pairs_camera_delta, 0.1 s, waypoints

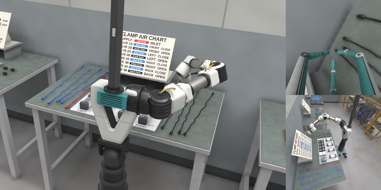R 329 -88 2042, 27 23 93, -29 94 -15, 29, tips 0 -21 200, 18 10 200, -18 10 200. Base. Camera 1803, 5 -87 -48

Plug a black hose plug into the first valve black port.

position x=+0 y=+1 z=+2 index index_x=+0 index_y=+0 index_z=+0 middle middle_x=+0 middle_y=+0 middle_z=+0 | base forward=+0 left=+0 turn_left=+0.0
